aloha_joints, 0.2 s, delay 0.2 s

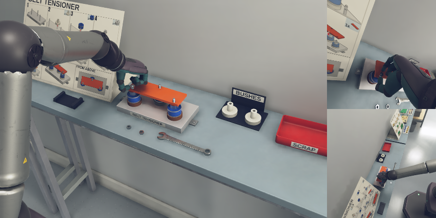R joints 1 26 17 93 -43 37 60, 618 76 959, -2 1 -100, 95 -31 -2, 9, tips 18 30 107, 18 64 108, 6 43 74, -10 41 66, -22 39 58. Torso joints 606. Base. Camera -100 -523 1641, 63 43 -64, 52 -85 -6
[0.014, 0.459, 0.290, 1.628, -0.755, 0.639, 1.056, 0.09, 0.018, 0.030, 0.107, 0.018, 0.064, 0.108, 0.006, 0.043, 0.074, -0.010, 0.041, 0.066, -0.022, 0.039, 0.058, 0.606, 0.000, 0.000, 0.000]

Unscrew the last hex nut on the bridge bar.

[-0.296, 0.653, 0.069, 1.304, -0.719, 1.288, 1.839, 0.10, 0.018, 0.029, 0.107, 0.018, 0.064, 0.108, 0.006, 0.043, 0.074, -0.010, 0.041, 0.065, -0.021, 0.039, 0.059, 0.607, 0.000, 0.000, 0.000]
